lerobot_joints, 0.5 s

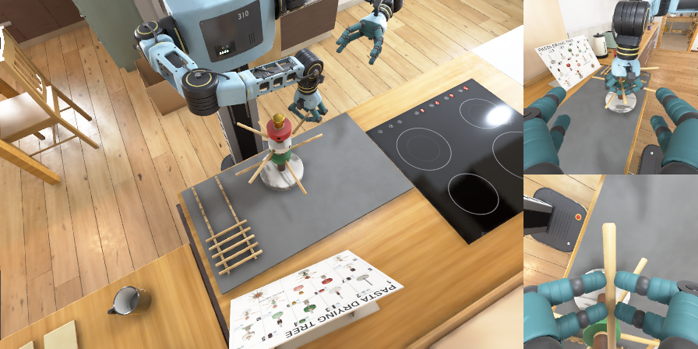R joints 91 -5 -97 86 88 -81 65, 374 130 197, 5 3 -100, 89 45 6, 5, tips 19 -11 107, 19 10 108, -19 10 108, -19 -10 108. L joints 112 130 -110 122 -31 73 -172, 320 333 347, 41 -87 -27, -91 -42 -4, 100, tips 19 58 131, 19 -58 131, -19 -58 131, -19 58 131. Torso joints 864. Base. Camera 886 -229 939, -46 14 -88, 44 89 -9
{"right_j1.pos": 90.9, "right_j2.pos": -5.3, "right_j3.pos": -96.8, "right_j4.pos": 86.1, "right_j5.pos": 88.4, "right_j6.pos": -81.2, "right_j7.pos": 64.7, "right_grip.pos": 4, "right_thumb_x.pos": 18.6, "right_thumb_y.pos": -10.8, "right_thumb_z.pos": 107.5, "right_index_x.pos": 18.6, "right_index_y.pos": 10.2, "right_index_z.pos": 107.8, "right_middle_x.pos": -18.6, "right_middle_y.pos": 10.4, "right_middle_z.pos": 107.7, "right_ring_x.pos": -18.6, "right_ring_y.pos": -10.3, "right_ring_z.pos": 107.8, "left_j1.pos": 111.8, "left_j2.pos": 130.1, "left_j3.pos": -109.6, "left_j4.pos": 122.3, "left_j5.pos": -31.0, "left_j6.pos": 72.9, "left_j7.pos": -171.7, "left_grip.pos": 89, "left_thumb_x.pos": 18.9, "left_thumb_y.pos": 57.9, "left_thumb_z.pos": 131.1, "left_index_x.pos": 18.6, "left_index_y.pos": -57.9, "left_index_z.pos": 131.3, "left_middle_x.pos": -18.6, "left_middle_y.pos": -57.9, "left_middle_z.pos": 131.3, "left_ring_x.pos": -18.6, "left_ring_y.pos": 57.5, "left_ring_z.pos": 131.2, "t1.pos": 864.2, "forward.pos": 0.0, "left.pos": 0.0, "turn_left.pos": 0.0}

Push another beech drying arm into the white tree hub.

{"right_j1.pos": 90.7, "right_j2.pos": -3.2, "right_j3.pos": -96.7, "right_j4.pos": 90.8, "right_j5.pos": 89.7, "right_j6.pos": -82.8, "right_j7.pos": 63.7, "right_grip.pos": 0, "right_thumb_x.pos": 18.6, "right_thumb_y.pos": -7.7, "right_thumb_z.pos": 105.1, "right_index_x.pos": 18.6, "right_index_y.pos": 3.8, "right_index_z.pos": 103.4, "right_middle_x.pos": -18.6, "right_middle_y.pos": 4.0, "right_middle_z.pos": 103.3, "right_ring_x.pos": -18.6, "right_ring_y.pos": -3.7, "right_ring_z.pos": 103.2, "left_j1.pos": 111.8, "left_j2.pos": 130.1, "left_j3.pos": -109.6, "left_j4.pos": 122.3, "left_j5.pos": -31.0, "left_j6.pos": 72.9, "left_j7.pos": -171.7, "left_grip.pos": 89, "left_thumb_x.pos": 18.8, "left_thumb_y.pos": 58.0, "left_thumb_z.pos": 131.1, "left_index_x.pos": 18.6, "left_index_y.pos": -58.2, "left_index_z.pos": 131.2, "left_middle_x.pos": -18.6, "left_middle_y.pos": -58.2, "left_middle_z.pos": 131.2, "left_ring_x.pos": -18.6, "left_ring_y.pos": 57.8, "left_ring_z.pos": 131.1, "t1.pos": 864.3, "forward.pos": -0.1, "left.pos": 0.1, "turn_left.pos": 0.0}
